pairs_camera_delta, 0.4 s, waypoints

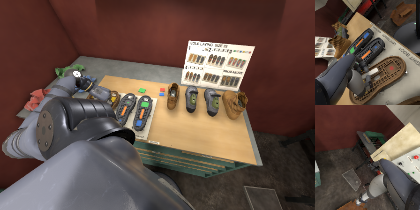R 561 251 161, 0 60 80, 94 -28 20, 96, tips 15 -12 123, 21 106 124, 4 106 125, -13 107 122, -28 104 102. L -304 -3 704, -4 49 87, -97 -22 8, 3, tips 18 -33 107, 19 -57 109, 6 -45 63, -10 -43 56, -22 -42 51. Base. Head 45 53. Camera 643, 0 -60 -80

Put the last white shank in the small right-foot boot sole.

R: position x=+0 y=+0 z=+1 thumb thumb_x=+0 thumb_y=+0 thumb_z=+0 | L: position x=-8 y=+7 z=+13 rotation rx=+0.2 ry=-0.8 rz=+0.2 grip=-3 thumb thumb_x=+0 thumb_y=-7 thumb_z=-4 index index_x=+1 index_y=+9 index_z=-5 middle middle_x=+0 middle_y=+0 middle_z=+0 ring ring_x=+0 ring_y=+0 ring_z=+0 little little_x=+1 little_y=+0 little_z=+1
